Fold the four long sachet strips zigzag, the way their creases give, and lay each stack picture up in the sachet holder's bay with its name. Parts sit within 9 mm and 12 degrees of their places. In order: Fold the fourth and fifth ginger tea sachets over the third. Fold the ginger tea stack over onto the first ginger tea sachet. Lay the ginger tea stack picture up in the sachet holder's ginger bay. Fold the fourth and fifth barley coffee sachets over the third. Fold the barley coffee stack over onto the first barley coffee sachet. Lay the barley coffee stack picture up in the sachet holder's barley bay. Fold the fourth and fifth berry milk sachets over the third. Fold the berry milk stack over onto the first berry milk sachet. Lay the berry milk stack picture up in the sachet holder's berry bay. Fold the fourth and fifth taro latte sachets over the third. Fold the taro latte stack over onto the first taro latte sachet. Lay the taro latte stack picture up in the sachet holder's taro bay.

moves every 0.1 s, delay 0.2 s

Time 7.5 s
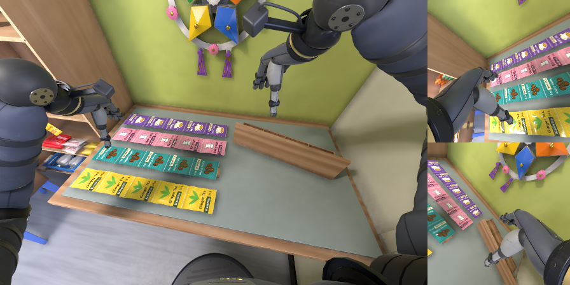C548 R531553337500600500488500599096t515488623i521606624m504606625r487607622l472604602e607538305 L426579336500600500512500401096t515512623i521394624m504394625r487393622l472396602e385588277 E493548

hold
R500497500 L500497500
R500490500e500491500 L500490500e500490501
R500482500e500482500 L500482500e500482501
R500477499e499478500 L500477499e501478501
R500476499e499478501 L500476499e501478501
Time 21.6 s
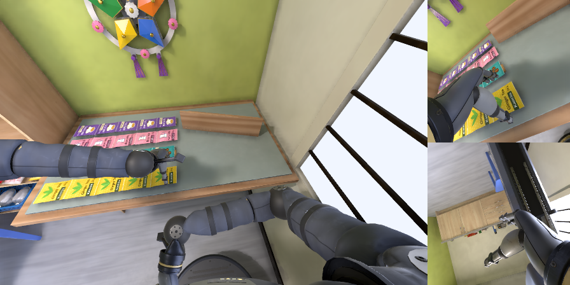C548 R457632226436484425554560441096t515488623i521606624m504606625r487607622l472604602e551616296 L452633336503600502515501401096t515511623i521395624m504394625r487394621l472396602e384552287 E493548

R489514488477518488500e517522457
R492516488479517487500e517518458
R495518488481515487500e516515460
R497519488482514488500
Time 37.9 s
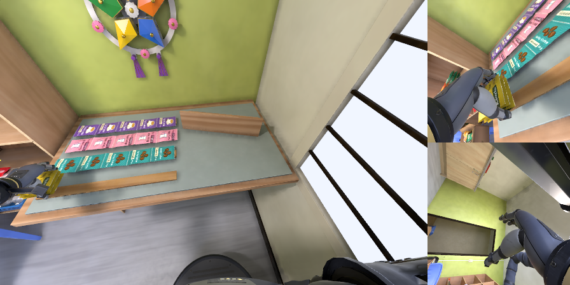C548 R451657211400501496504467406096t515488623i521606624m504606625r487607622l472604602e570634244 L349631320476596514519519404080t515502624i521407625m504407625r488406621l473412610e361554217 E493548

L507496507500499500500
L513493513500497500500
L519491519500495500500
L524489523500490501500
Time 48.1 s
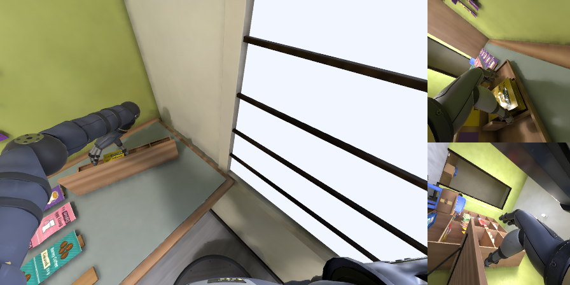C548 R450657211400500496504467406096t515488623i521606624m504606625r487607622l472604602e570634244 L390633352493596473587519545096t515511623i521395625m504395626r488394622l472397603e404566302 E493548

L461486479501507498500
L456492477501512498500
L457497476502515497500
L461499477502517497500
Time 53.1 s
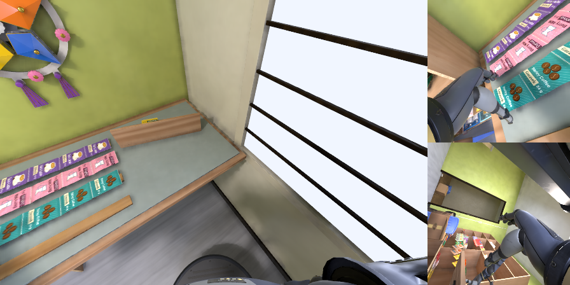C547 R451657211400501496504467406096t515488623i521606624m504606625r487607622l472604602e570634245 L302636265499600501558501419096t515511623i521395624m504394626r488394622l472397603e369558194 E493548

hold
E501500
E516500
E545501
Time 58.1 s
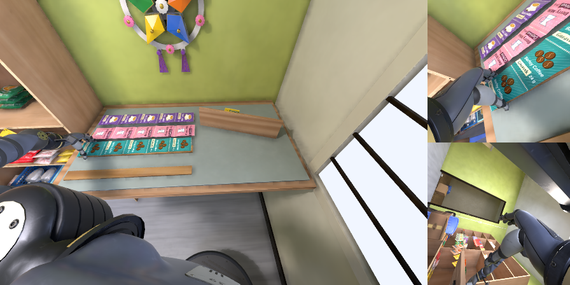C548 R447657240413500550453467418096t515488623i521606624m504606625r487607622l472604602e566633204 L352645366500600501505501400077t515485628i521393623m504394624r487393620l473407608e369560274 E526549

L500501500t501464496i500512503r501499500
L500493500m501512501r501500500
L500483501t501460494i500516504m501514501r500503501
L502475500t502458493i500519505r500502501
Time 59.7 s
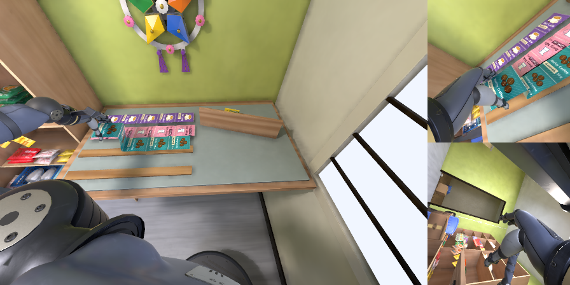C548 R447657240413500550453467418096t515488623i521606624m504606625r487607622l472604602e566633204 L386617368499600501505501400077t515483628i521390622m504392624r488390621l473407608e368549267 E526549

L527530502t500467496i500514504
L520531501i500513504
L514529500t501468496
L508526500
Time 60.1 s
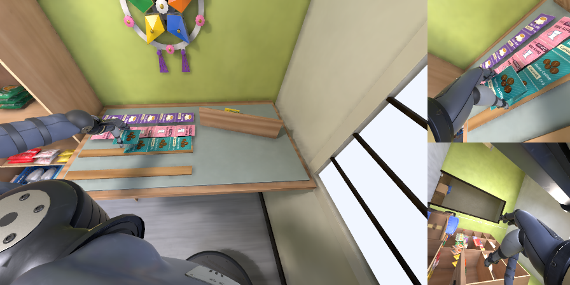C548 R447657240413501550452467418096t515488623i521606624m504606625r487607622l472604602e566633204 L399627369500600501505501400077t515483628i521390622m504392624r488390621l473407608e369551275 E526549

L505523500t501469496
L503514499
L501505499
Lt500469496r500504501
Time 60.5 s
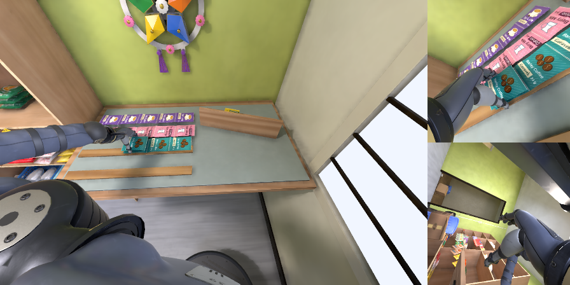C548 R447657240413501550452467418096t515488623i521606624m504606625r487607622l472604602e566633204 L404639369500600501505501400077t515483628i521389622m504392624r487390621l473407608e371552282 E526549

Lt501465495i500517505m501514502r500505501
Lt502460493i500521505m501516502r500506502
L500500499499501500500t502458492i500522505r500504501
L500500497t501461494i500520505m500515502r500503501
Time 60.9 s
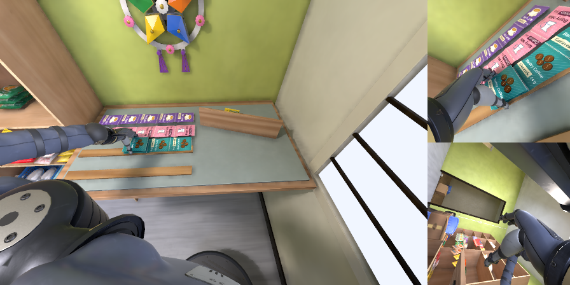C548 R447657240413501550453467418096t515488623i521606624m504606625r487607622l472604602e566633204 L404640369500600501505501400077t515483628i521390622m504391624r487390621l473407608e371552283 E526549

L500500495498501500500t501463495i500517505m500514502
L500499493497501500500t500465495i500516504r500502501
L500500493497501500500t500466496i500515504m501513502
L500501494497501500500t501467496i500514504
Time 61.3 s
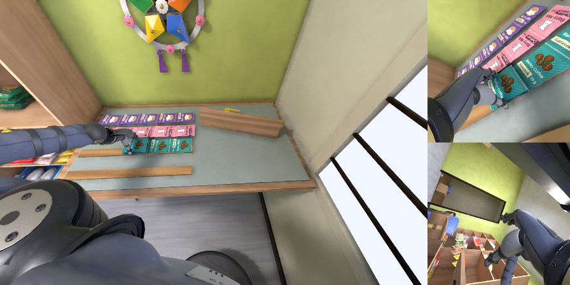C548 R447657240413501550453467418096t515488623i521606624m504606625r487607622l472604602e566633204 L404640367500600499504499400077t515483628i521390622m504392624r487390621l473407608e371552282 E526549

L500501495t501468496r500503501
L500501497499501499500
L500501498t501469496i500514504m500513502
hold
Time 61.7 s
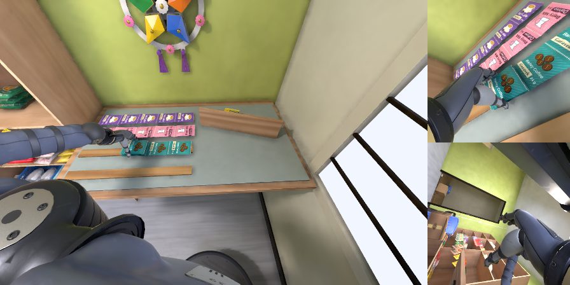C548 R447657240413501550453467418096t515488623i521606624m504606625r487607622l472604602e566633204 L404640365500600495503495400077t515482628i521389622m504391624r487389621l473407608e371551281 E526549

hold
Lt500474497i500511503m500511501l500501501
L500500500t500489500i500505502m500504501r500501500l500499500
L500499500t500501500i500499500m500499500r500499500
Lt500502500i500498499m500498499r500498499l500498499
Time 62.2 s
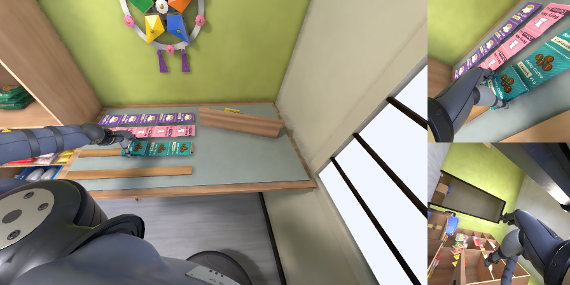C548 R447657240413501550453467418096t515488623i521606624m504606625r487607622l472604602e566633204 L404640364501600495502495400077t515483628i521389621m503391624r487389621l472407608e371551280 E526549

L500500503t500502500i500497498m500497498r500497498l500497499
L500503506502500501500t500503499i500496497m500496497r500496497l500496498
L501507509504500501500t500507497i500490493m500490493r500493495l499493497
L501510510505499500500t501513495i500488490m500485488r500485488l500493496
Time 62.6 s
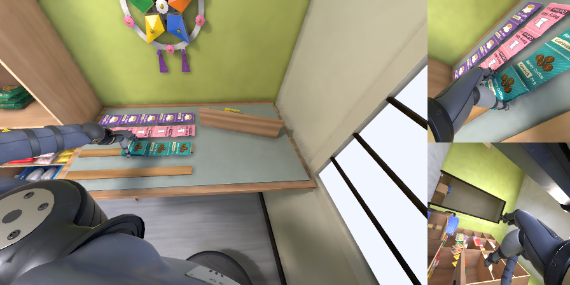C548 R447657240413501550453467418096t515488623i521606624m504606625r487607622l472604602e566633204 L404640365501600495502495400082t515485628i521387620m503389623r487388619l473406608e371551281 E526549

L500510507504499500500t501523496i500487490m501488491r500488490l500487493
L500508503t500527495i500492493m501490492l499485490
Lt500519496r500495495
L500501500t500508497l499494496
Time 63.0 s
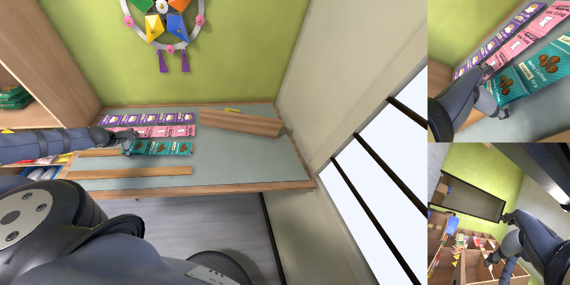C548 R447657240413501550452467418096t515488623i521606624m504606625r487607622l472604602e566633204 L404645368500600501503501400096t515504624i521373609m504373611r487373608l473397603e372552284 E526549

Lt500501499l499501500
Lr500501501l500504502
Lt502499501m500502502r500504504l500503502
Li500501501m500504503r500505505
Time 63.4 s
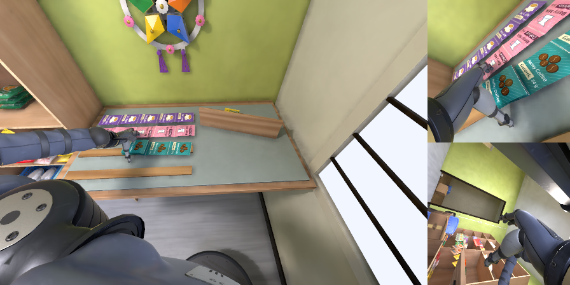C548 R447657240413501550453467418096t515488623i521606624m504606625r487607622l472604602e566633204 L404645369500600501503501400096t515517621i521371607m504369608r487369604l472390598e372553285 E526549

Li500504503m500506505r500506505
Lt499500500i500505505m500506505r500506505
Lt498500500i500506506m500506506r500507505
Li500507505m500507505r500507505
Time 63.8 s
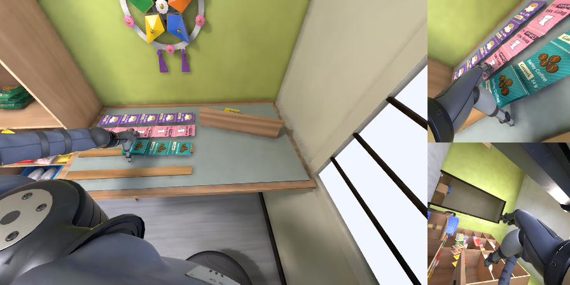C548 R447657240413501550453467418096t515488623i521606624m504606625r487607622l472604602e566633204 L404645369500600501503501400096t517516622i521372608m504373611r487374609l472392599e372553285 E526549

Li500507505m500507505r500507505
Li500507504m500507504r500507505
Li500507505m500506504r500507504
Li500507504m500505502
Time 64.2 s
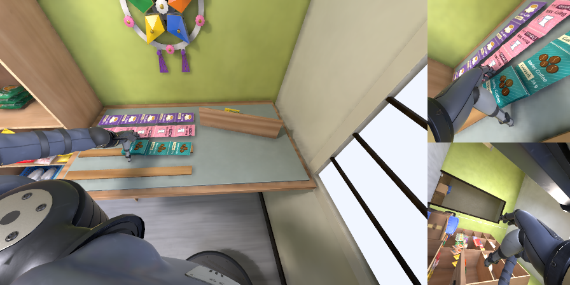C548 R447657240413500550453467418096t515488623i521606624m504606625r487607622l472604602e566633204 L404645369500600502503502400096t515516622i521381616m504380617r487384616l472392600e372553285 E526549

Li500506505m500502501r500502501
Lt500495502i500503502m500505503r500503502l500504503
L500499504500502500500t500487502i500509504m500511505r500511502l500509506
L500499507500504500500i500515504m500512505r500512502l500510506
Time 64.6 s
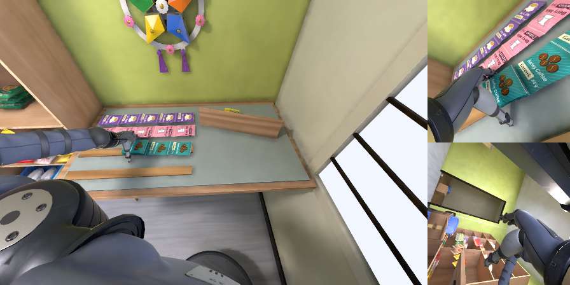C548 R447657240413501550453467418096t515488623i521606624m504606625r487607622l472604602e566633204 L404645369500600501503501400096t515516622i521388621m504385620r487390619l472392600e372553285 E526549

Lt500492501i500501500m500511502r500511501l500508504
L500500502t500508498m500511501r500511500l500508504
Lt500511498m500512500r500504500l500503501
Lt500506498i500498499m499500500r500498500l500499499
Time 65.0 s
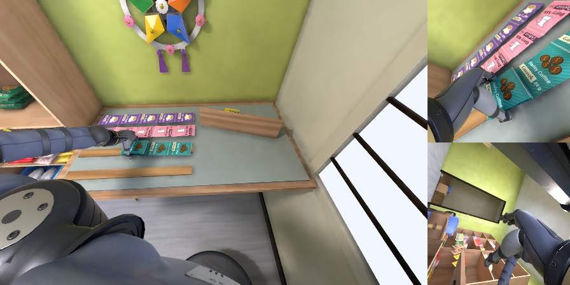C548 R447657240413501550453467418096t515488623i521606624m504606625r487607622l472604602e566633204 L404645370500600501499501400090t515505624i521401626m504399625r487403622l472403606e372553286 E526549

L501500500t500495502i500503501m500499500r500497500l500498499
Lt500485504i500507501m500499500r500499500l500499500
Lt500486504i500506501m500503500r500501500
hold
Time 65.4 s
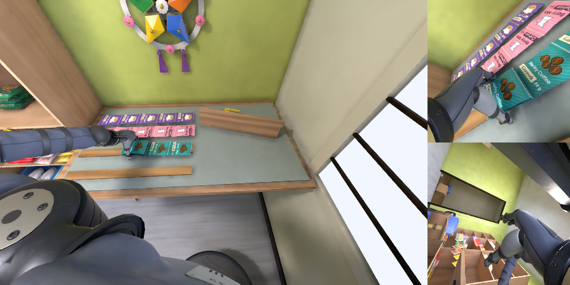C548 R447657240413501550453467418096t515488623i521606624m504606625r487607622l472604602e566633204 L404645371500600501499501400092t515510623i521402627m504403625r487404622l472404606e372553286 E526549

Lt501489502i500509500m500506500r500505500l500504502
Lt501490502
Lt501489502i500509500r500501500l500501500
L500499500i500506500r500502500
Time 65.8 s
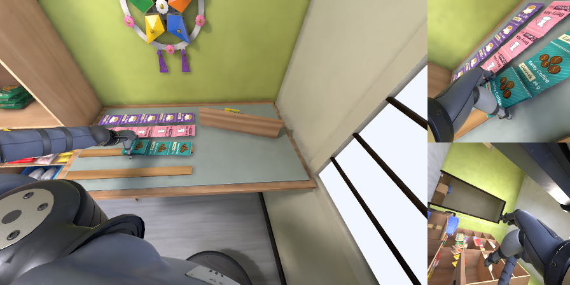C548 R447657240413501550453467418096t515488623i521606624m504606625r487607622l472604602e566633204 L404645371500600501499501400082t515504625i521406626m504408625r487406622l472405607e372553286 E526549

L500491500t500488502l501503501
L501481500e496500489
L503474500e496500486
L506471499
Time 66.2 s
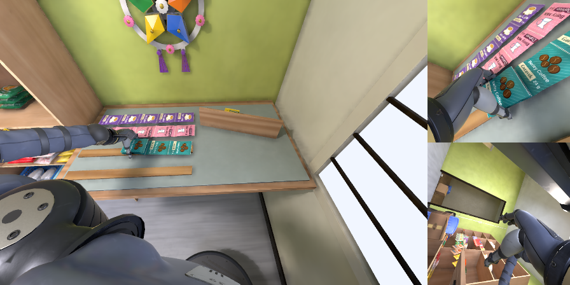C548 R447657240413501550453467418096t515488623i521606624m504606625r487607622l472604602e566633204 L404642371500600501499501400081t516504625i521407626m504409625r487407622l472406607e372552285 E526549

L511468500t498490502
L517466500
L525465500
L533466500
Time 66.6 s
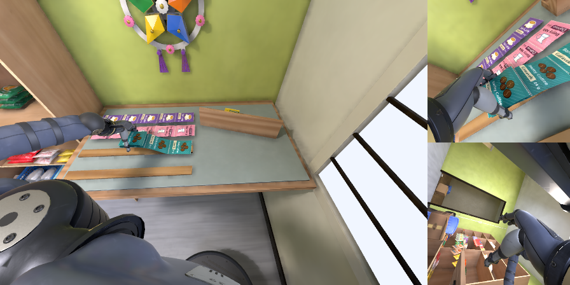C548 R447657240413501550453467418096t515488623i521606624m504606625r487607622l472604602e566633204 L407631371500600501499501400081t516504625i521407626m504409625r487407622l472407608e371552281 E526549

L541472500
L547480500
L551493500t498488502i500507501m500503500
L551504501
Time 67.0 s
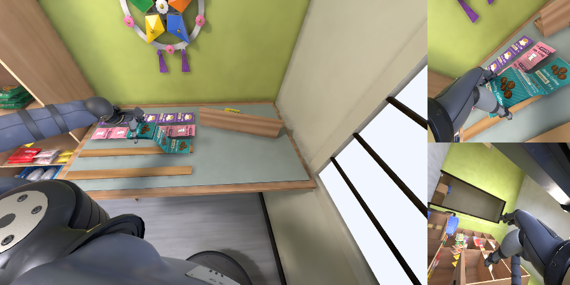C548 R447657240413500550453467418096t515488623i521606624m504606625r487607622l472604602e566633204 L423616371500600501500501400082t515504625i521407626m504409625r487407622l472407608e371552283 E526549

L547516500
L542524499
L533528499
L526530500
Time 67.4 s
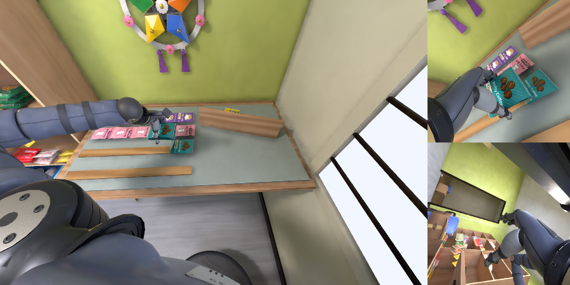C548 R447657240413501550452467418096t515488623i521606624m504606625r487607622l472604602e566633204 L444620370500600501500501400081t515504625i521407626m504409625r487407622l472407608e377553298 E526549

L518530500
L513528499
L508525499e511503514
L505522499e510503511
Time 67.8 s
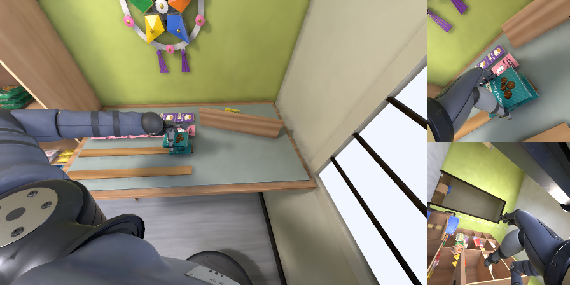C548 R447657240413501550452467418096t515488623i521606624m504606625r487607622l472604602e566633204 L455633370500600501500501400081t515504625i521407626m504409625r487407622l472407608e385557310 E526549

L503512501
L500505499
Lt500489501r501502500
hold
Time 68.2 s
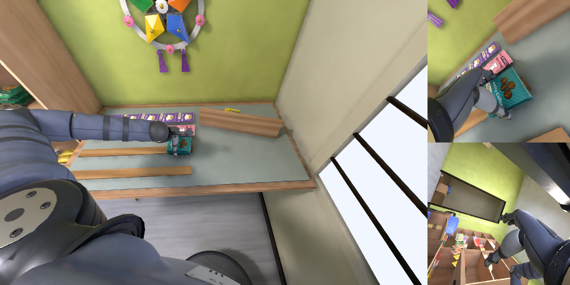C548 R447657240413501550453467418096t515488623i521606624m504606625r487607622l472604602e566633204 L457640371500600501499501400081t514504625i521407626m504409625r487407622l472407608e389558315 E526549

Lt500492501i499506500m500502500l501501501
Lt500499501i500502500m500501500r500501500l500501500
L500500499t500502500i500499500m500499500r499499500l500499500
Lt500502500i500497500m500497500r499497500l500498499
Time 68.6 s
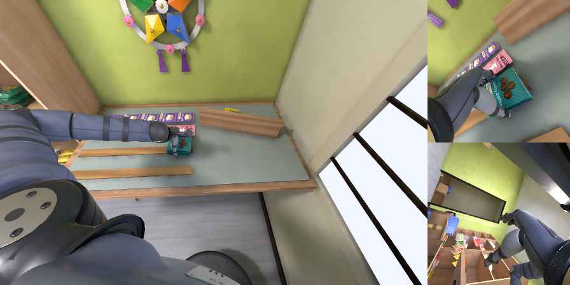C548 R447657240413501550453467418096t515488623i521606624m504606625r487607622l472604602e566633204 L457640371500600501499501400079t515503625i521408626m504410625r488407622l472407608e389558315 E526549

Lt499501500i500496500m500496500r500496500
L500501500501500500500t499503499i500495500m500496500r500495500l501497499
L501502500503500500500t499511495i500489498m500485499r500486499l499486493
L501504499506500500500t500513494i500490498l498480489
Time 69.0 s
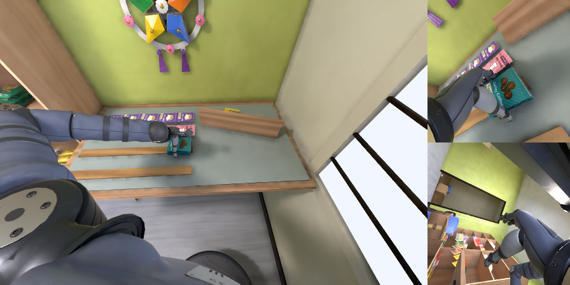C548 R447657240413501550453467418096t515488623i521606624m504606625r487607622l472604602e566633204 L457640370500600501499501400088t515508624i521404626m504406625r487404622l472407608e389558315 E526549

L501503499508500500500t500508496i500493498l499489493
L501502499509500500500t501499500l500498498
L502502499509500500500t500495503
L502502499507500500500i500497499
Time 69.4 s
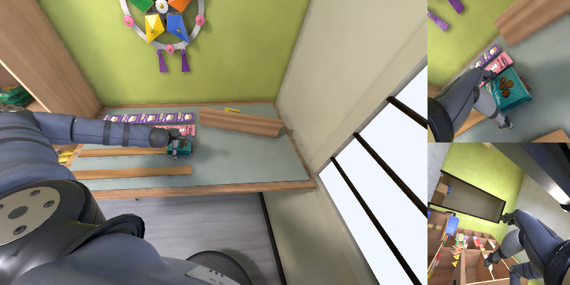C548 R447657240413501550453467418096t515488623i521606624m504606625r487607622l472604602e566633204 L457641371500599511500511401096t515519619i521394624m504392624r487391621l472393600e389559315 E526549

L501502499504500500500i500496498
hold
hold
hold
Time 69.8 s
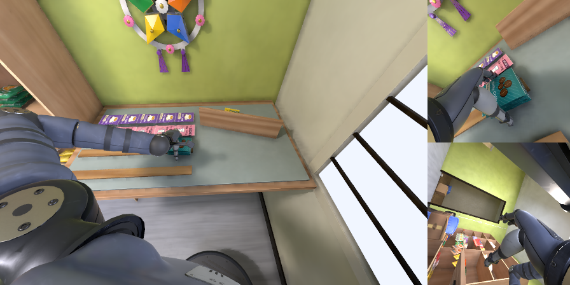C548 R447657240413501550453467418096t515488623i521606624m504606625r487607622l472604602e566633204 L458642370500598519499519402096t515515622i521394624m504392624r487391621l473396602e389561315 E526549

Lt500491502i500501500m500507501r500508501l500507504
Lt500487502m500512501r500513501l500510505
Ll500506503
Lt500495501i501500500m500501500r500504500l500499500
Lt501481503i500508502m500501501l500497499
